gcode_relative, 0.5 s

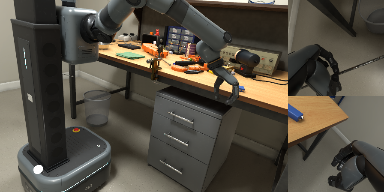R 283 -730 751, -1 1 -100, 21 -98 -1, 24, tips 17 27 123, 25 67 124, 6 67 125, -14 67 121. L 248 520 540, -44 -27 -86, -50 -72 48, 0, tips 17 -37 107, 24 -53 109, 6 -45 64, -14 -43 57. Camera -538 -928 1044, 74 55 -38, 62 -78 10

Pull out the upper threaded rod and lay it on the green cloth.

T1 G91 G1 X-0.5 Y0.0 Z45.7 A0.0 B0.0 C0.0 S23.5
T2 G91 G1 X-0.4 Y0.0 Z46.8 A0.0 B0.0 C0.0 S0.1
